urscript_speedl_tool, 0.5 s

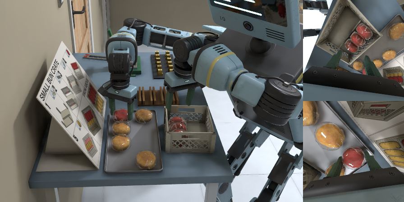R -104 727 1130, 0 100 0, -88 0 47, 64. L 97 624 1038, -8 99 10, -89 -3 -46, 67. Base. Camera 756, 1 51 86, 100 -1 0

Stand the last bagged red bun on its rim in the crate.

speedl(in_tool([0.019, -0.060, -0.122, 0.16, 0.31, -0.37]), a=5) # right
rq_move(113) # right
speedl(in_tool([0.028, 0.049, -0.038, 0.25, -0.29, -1.80]), a=5) # left
rq_move(99) # left
set_base([0.000, 0.000, 0.000])
